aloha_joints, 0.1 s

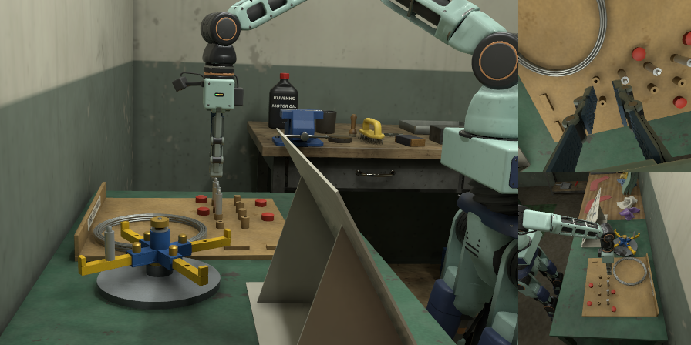R joints 45 56 52 86 -48 62 18, 581 -127 991, 1 0 -100, 0 -100 0, 28. Torso joints 455. Base. Camera 640 1147 1249, -12 -97 -21, -99 11 4
[0.792, 0.975, 0.912, 1.507, -0.839, 1.074, 0.316, 0.20, 0.455, 0.000, 0.000, 0.000]

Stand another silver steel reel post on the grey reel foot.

[0.821, 0.987, 0.892, 1.510, -0.843, 1.059, 0.288, 0.20, 0.455, 0.000, 0.000, 0.000]
